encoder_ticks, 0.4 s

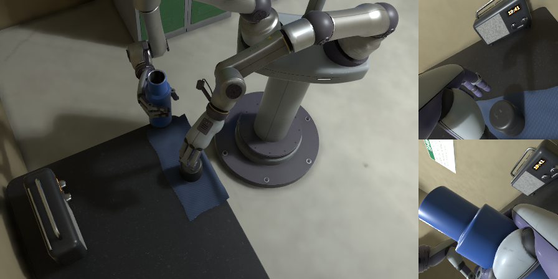R joints 67 38 130 -91 -88 89, 392 -448 912, 49 86 12, 87 -49 0, 33, tips 17 23 135, 25 79 136, 5 67 136, -14 73 132. L joints -55 75 54 -42 38 48, 513 -350 874, 1 1 -100, -85 53 0, 100, tips 17 7 137, 28 -109 138, 6 -110 138, -17 -111 134. Camera 1124 -341 2137, -45 2 -89, -9 99 7
2810,2476,3522,1009,1051,3057,33,17,23,135,25,79,136,5,67,136,-14,73,132,1419,2907,2668,1569,2479,2599,100,17,7,137,28,-109,138,6,-110,138,-17,-111,134

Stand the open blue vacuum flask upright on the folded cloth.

2730,2489,3537,1089,1068,3027,18,19,53,127,26,64,134,5,62,134,-16,70,132,1424,2702,2995,1440,2395,2746,100,17,7,137,28,-109,138,5,-110,138,-17,-110,134
